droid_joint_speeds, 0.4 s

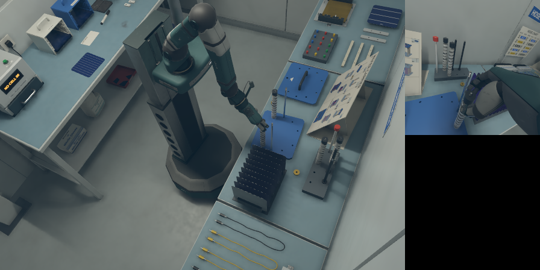R joints 5 33 140 -37 36, 504 -6 230, 23 34 -91, 84 -55 1, 37, tips 15 20 125, 24 73 126, 7 72 125. Torso joints 814. Base. Camera 945 -739 1564, -41 34 -85, 80 57 -16

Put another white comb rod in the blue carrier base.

[0.00, -0.33, 0.05, 0.28, 0.00, 0.60, 0.000, 0.000, 0.000, 0.000, 0.002, 0.000, 0.000, 0.003, 0.001, 0.000, 0.000, 0.000, 0.000]
